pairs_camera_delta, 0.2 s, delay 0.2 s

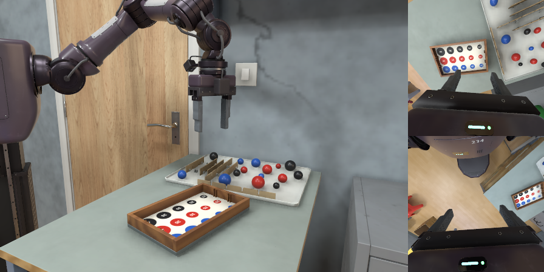R -491 -248 506, -1 98 21, 90 -8 43, 110. L 19 -26 692, -1 98 20, 80 -11 58, 70. Base. Camera 336, 1 -98 -21

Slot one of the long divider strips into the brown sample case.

R: position x=+0 y=+0 z=+0 rotation rx=+0.0 ry=+0.0 rz=+0.0 | L: position x=+51 y=+20 z=+68 rotation rx=+0.4 ry=-12.9 rz=-3.0 grip=-56 | base forward=+0 left=+0 turn_left=+0.0
